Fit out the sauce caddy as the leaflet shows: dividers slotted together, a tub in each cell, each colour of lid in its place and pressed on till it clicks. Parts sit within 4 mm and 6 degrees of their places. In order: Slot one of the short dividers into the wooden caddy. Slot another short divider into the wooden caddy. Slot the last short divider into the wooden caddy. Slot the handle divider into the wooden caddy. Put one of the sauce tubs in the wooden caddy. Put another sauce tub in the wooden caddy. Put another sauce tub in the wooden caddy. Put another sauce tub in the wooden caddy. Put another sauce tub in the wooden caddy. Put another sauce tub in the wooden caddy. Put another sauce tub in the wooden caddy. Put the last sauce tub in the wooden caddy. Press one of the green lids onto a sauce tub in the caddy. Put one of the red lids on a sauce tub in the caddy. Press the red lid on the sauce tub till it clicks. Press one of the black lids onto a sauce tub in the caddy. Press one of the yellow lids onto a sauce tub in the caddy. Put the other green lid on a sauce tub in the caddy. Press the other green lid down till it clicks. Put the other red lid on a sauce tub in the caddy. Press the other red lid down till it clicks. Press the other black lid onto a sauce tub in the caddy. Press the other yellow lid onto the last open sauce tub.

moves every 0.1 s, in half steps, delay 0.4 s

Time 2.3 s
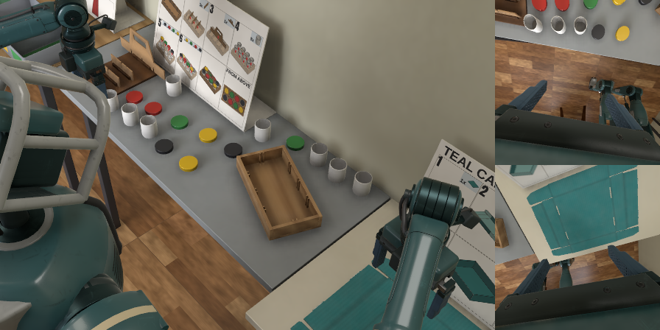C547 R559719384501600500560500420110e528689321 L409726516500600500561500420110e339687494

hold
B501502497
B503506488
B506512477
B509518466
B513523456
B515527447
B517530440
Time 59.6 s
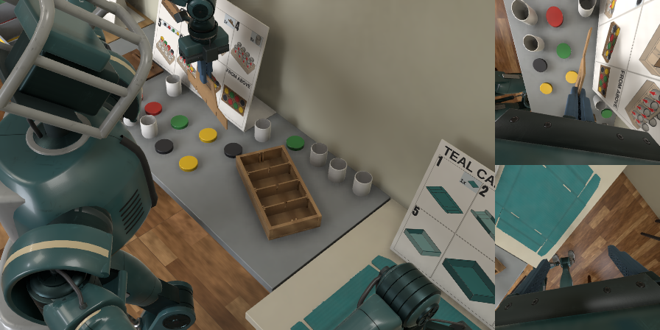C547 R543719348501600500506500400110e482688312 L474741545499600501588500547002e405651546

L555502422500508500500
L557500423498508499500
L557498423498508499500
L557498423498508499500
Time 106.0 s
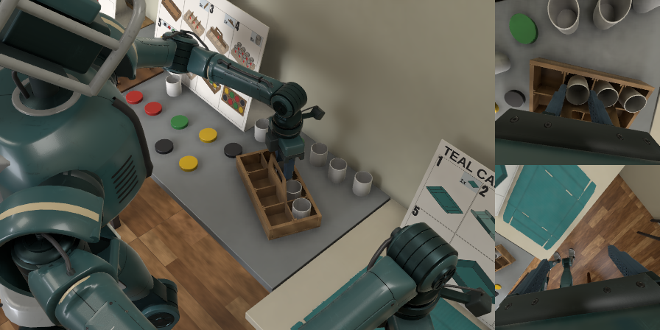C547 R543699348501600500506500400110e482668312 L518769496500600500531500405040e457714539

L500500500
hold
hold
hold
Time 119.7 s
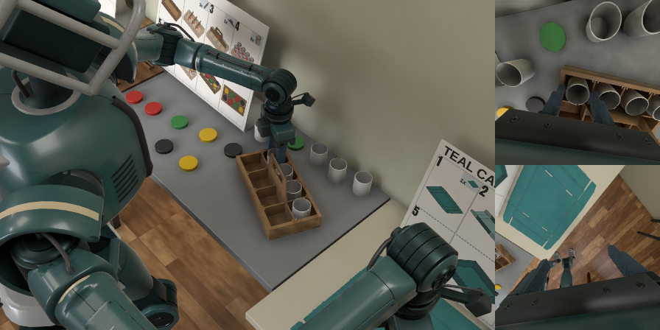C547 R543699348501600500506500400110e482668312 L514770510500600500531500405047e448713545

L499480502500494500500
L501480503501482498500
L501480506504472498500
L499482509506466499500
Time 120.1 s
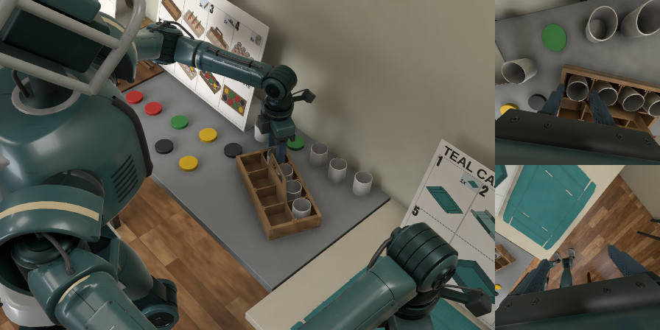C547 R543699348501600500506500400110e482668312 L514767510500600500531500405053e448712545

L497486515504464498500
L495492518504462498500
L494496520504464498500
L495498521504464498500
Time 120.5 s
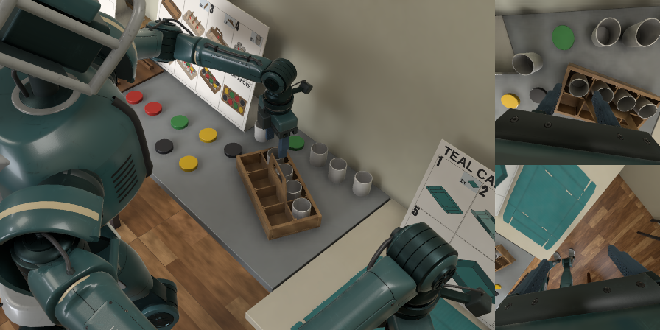C547 R543699348501600500506500400110e482668312 L514763511501600502545501411058e448711546

L494498523506462499500
L493498522506462499500
L493500522504464498500
L494500523504464498500
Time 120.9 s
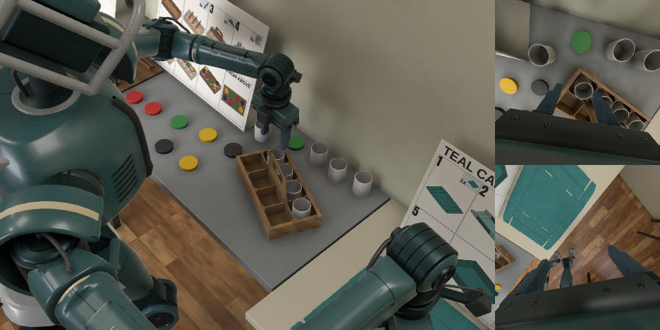C547 R543699348501600500506500400110e482668312 L514761514502600505565502424058e446711547

L494500523504462498500
L493500522504462498500
L493500522504464498500
L494498523506464499500
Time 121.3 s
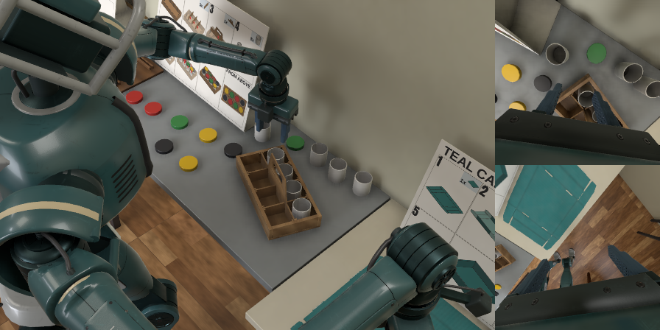C547 R543699348501600500506500400110e482668312 L512761519501600509584504446058e444711548

L494500523506464499500
L494502520504464498500
L493500522504464498500
L493500522504462498500e497496505
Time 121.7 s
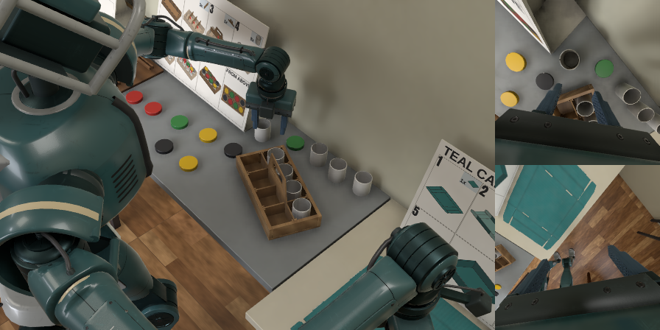C547 R543699348501600500506500400110e481668312 L511760524500599512597503475058e442711548

L493504522504462498500
L495504521506464499500
L495506521506464499500
L497508519504468498500
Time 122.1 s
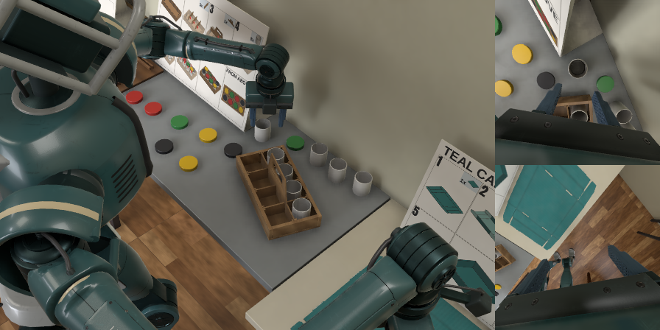C547 R543699348501600500506500400110e481668312 L510761529497599515600502503058e441711548

L496508517503476499500
L497506515501488498500
L498506513
L498506511500500500500
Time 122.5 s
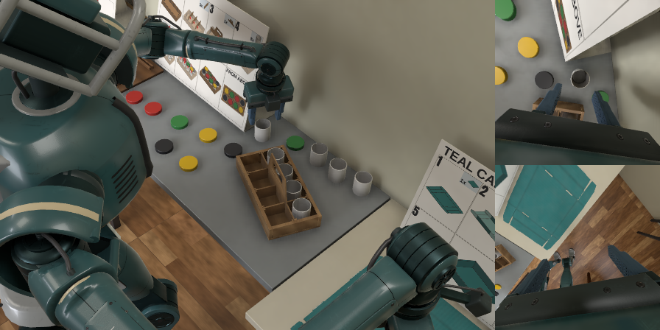C547 R543699348501600500506500400110e482668312 L509761533494598517596501528058e440711549

L499506509
L500504507
L499502504
hold
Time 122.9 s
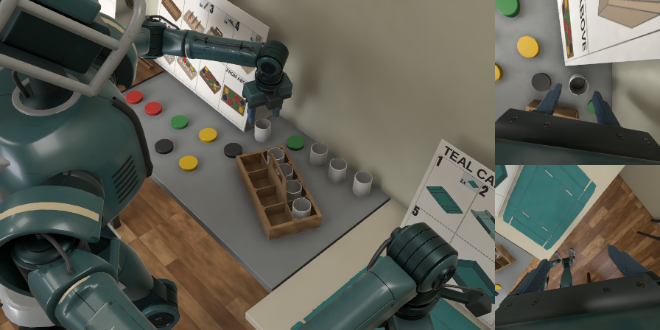C547 R543699348501600500506500400110e482668312 L508763537493598518592500538058e439711549

hold
hold
L500506500
L500512500
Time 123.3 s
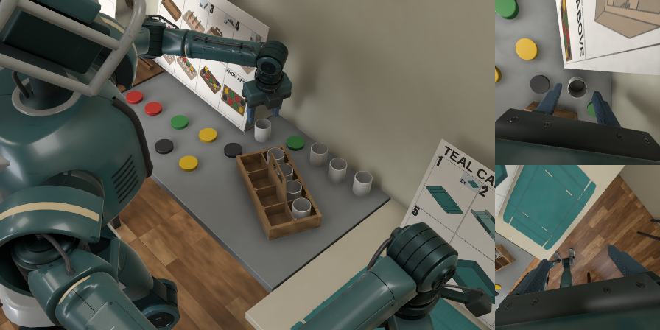C547 R543699348501600500506500400110e482668312 L508764538493598518592500538058e439711549

L500520500
L502522501
L502524501
L500524500
L500520500
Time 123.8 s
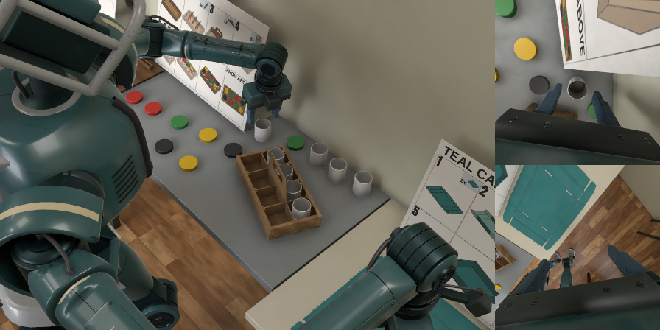C547 R543699348501600500506500400110e482668312 L508766538493598518592500538058e439711549

L500514500
L500508500
hold
hold
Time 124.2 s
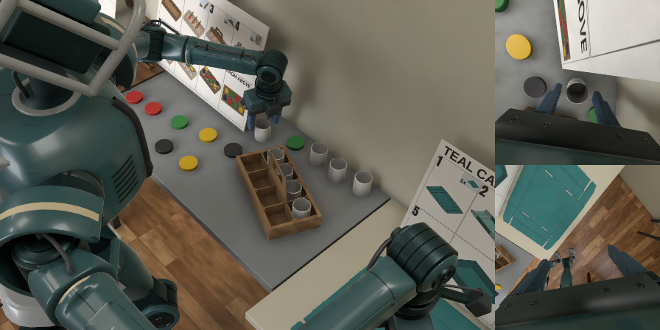C547 R543699348501600500506500400110e482668312 L508771539493598518592500538058e439713548

L500500500500500500480
hold
hold
hold
hold
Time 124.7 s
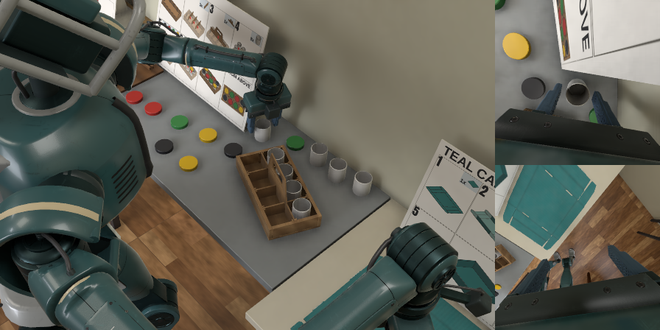C547 R543699348501600500506500400110e482668312 L508772539493598518592500538058e438714547

hold
L500500500500500500496
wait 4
L500496500
L500494500
L500492500
L500488500
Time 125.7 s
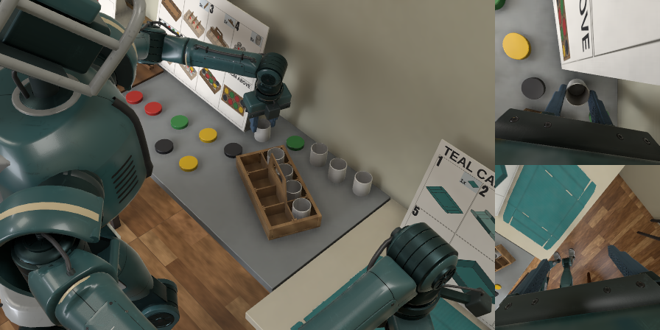C547 R543699348501600500506500400110e482668312 L508772539493598518592500538041e438714547

L500486500
L500484500
L500480500
L502478501
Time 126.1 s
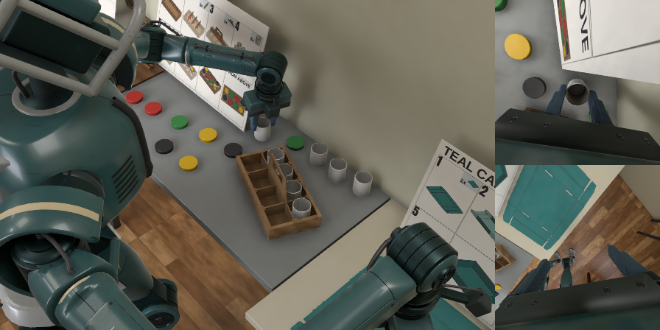C547 R543699348501600500506500400110e482668312 L508771539493598518592500538041e438714548

L500476500
L500476500
L501476498
L501476498
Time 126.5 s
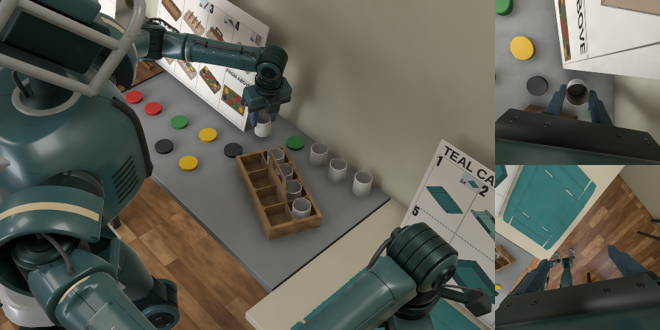C547 R543699348501600500506500400110e482668312 L508767539493598518592500538041e439713548

L499478497
L497480493
L496482488502502501500
L495486482502508501500
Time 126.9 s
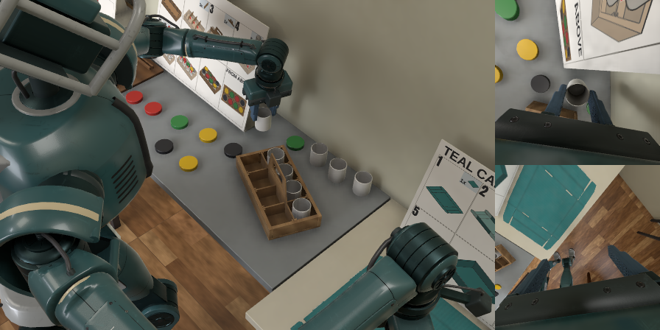C547 R543699348501600500506500400110e482668312 L508762538493598518592500538041e439711549

L496490478500520500500
L496494478500532500500e496486507
L496496478499538502500
L497498476499540502500
